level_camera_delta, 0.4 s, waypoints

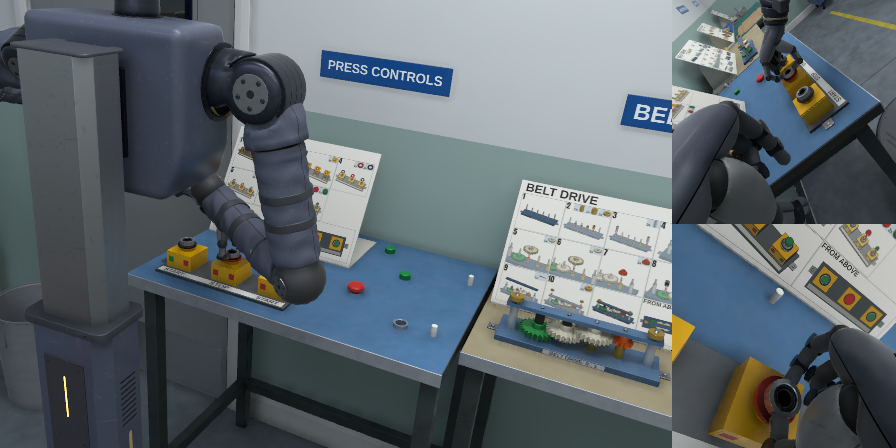R -183 641 1321, 0 100 0, 51 0 86, 15, tips 17 25 107, 18 67 108, 7 45 63, -10 43 56, -22 42 51. L -525 529 1528, 22 97 -13, -83 26 49, 19, tips 15 -23 125, 15 -70 125, 6 -43 74, -10 -41 66, -22 -39 59. Camera 700, 3 38 93, 100 -8 0

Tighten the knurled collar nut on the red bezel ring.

R500500501500500500505t499496501i500504500m500500500r500500500l501500500 L500500500500500500501t500500500i500501500m500500500r500500499l500500499
